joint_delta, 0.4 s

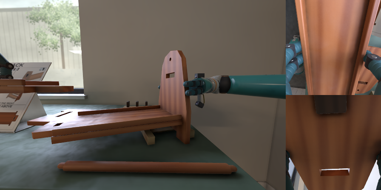R joints 57 71 -23 95 -23 69 4, 487 -160 152, -12 99 -5, -99 -12 0, 126, tips 0 -80 142, 12 82 141, -12 77 144. L joints 128 98 -82 111 -72 95 39, 464 347 168, 0 1 -100, 100 -4 0, 94, tips 0 56 146, 12 -54 147, -12 -54 147. Torso joints 324. Base. Head -9 6. Camera 179 -13 159, 98 -15 -10, -15 -99 0

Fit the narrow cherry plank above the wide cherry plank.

R499499499494499506497500t500531509i500482507m500477507 L527444530530528524643485t500469498i500526499m500525499 B500500500
